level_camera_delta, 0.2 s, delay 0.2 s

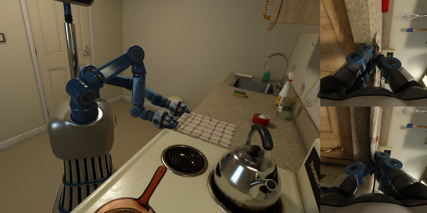R 107 465 831, 93 14 -34, 13 -99 -4, 0, tips 0 -7 116, 16 9 120, -17 8 120. L 204 469 1007, 88 17 -44, 15 -99 -8, 0, tips 0 6 116, 17 -8 120, -18 -7 119. Camera 471, 3 40 92, 100 -8 0

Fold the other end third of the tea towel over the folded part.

R485474508506501514500t500508495i499494497m501494497 L486472508505501510500t500491494i498506497m502505498
